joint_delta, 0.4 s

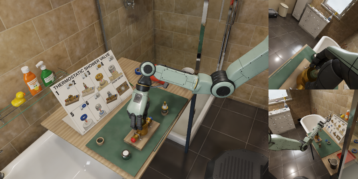R joints -16 34 76 34 -94 -63, 640 292 921, 1 0 -100, 6 100 0, 42, tips 19 25 148, 31 85 150, 8 86 150, -14 51 67. Torso joints 669. Camera 342 872 1691, 36 -67 -65, -91 -41 -9

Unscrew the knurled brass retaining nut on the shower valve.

R495627265531396183486t500515497i499493498m500492498r500499501
